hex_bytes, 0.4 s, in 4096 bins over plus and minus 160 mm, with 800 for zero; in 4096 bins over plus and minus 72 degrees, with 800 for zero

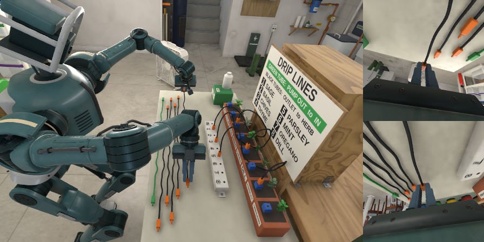R 55 595 410, 1 83 -55, 100 -2 -1, 11. L 47 578 984, 0 84 54, -100 3 -6, 11. Base. Camera 1435, 4 64 77, 100 -6 0

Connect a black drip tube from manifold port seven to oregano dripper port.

6D482558C7D3904907FFF6C57433BE82E8FD6FBFFF800800800
